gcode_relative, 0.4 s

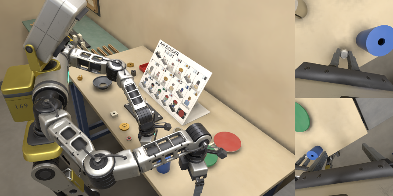R 487 -452 161, 0 0 -100, 0 -100 0, 110. L 424 -195 24, 19 -9 -98, -42 -91 0, 23. Base. Camera 220 -947 934, 18 77 -62, 97 -22 0

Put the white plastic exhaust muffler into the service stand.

T2 G91 G1 X2.7 Y14.9 Z18.5 A0.0 B0.0 C4.2 S0.0
